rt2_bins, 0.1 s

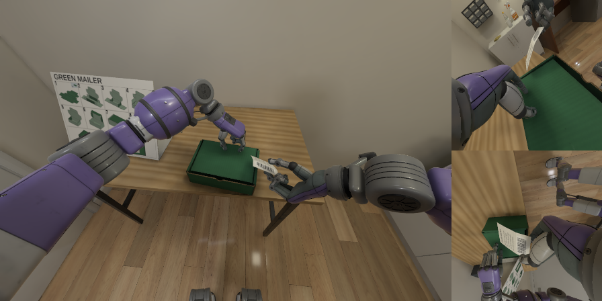R 388 -121 967, 70 70 -14, -33 15 -93, 11, tips 15 28 124, 15 65 125, 6 43 74, -10 41 66. L 526 -25 891, -1 -2 -100, 22 98 -2, 24, tips 17 -20 125, 15 -73 126, 7 -44 75, -10 -40 66. Base. Head 0 50. Camera 163 0 1308, 64 0 -76, 0 -100 0

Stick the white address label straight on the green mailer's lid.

0 130 131 129 125 126 129 223 128 128 128 128 128 128 128 128 128 128 128 128 129 128 134 129 132 128 190 126 127 128 128 128 128 128 128 128 128 128 128 128 128 128 128 128
